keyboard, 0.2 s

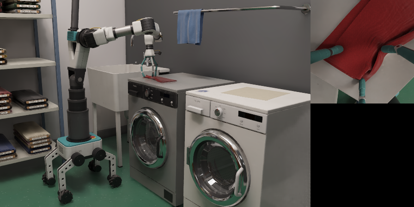R -36 371 2536, 4 99 -13, -68 -6 -73, 91, tips 0 -52 200, 45 26 200, -45 26 200. Base. Camera 1242, 0 23 97, 100 0 0

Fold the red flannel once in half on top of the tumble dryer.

> middle -1 1 -1
